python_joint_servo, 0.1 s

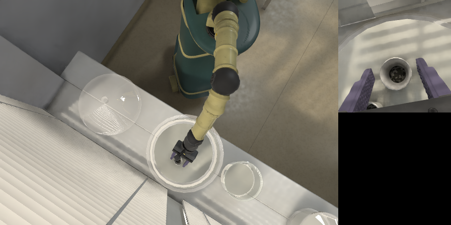R joints 20 61 -11 88 64 -3 138, 641 -342 149, 41 -41 -82, -71 -71 0, 62. Torso joints 805. Camera 590 -378 1408, -16 4 -99, 23 97 0
arm.servo_j([0.349, 1.058, -0.197, 1.541, 1.115, -0.054, 2.405])
arm.gripper.move(0.062)
torso.move(0.805)

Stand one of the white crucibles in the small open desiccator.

arm.servo_j([0.349, 1.059, -0.198, 1.540, 1.116, -0.053, 2.405])
arm.gripper.move(0.058)
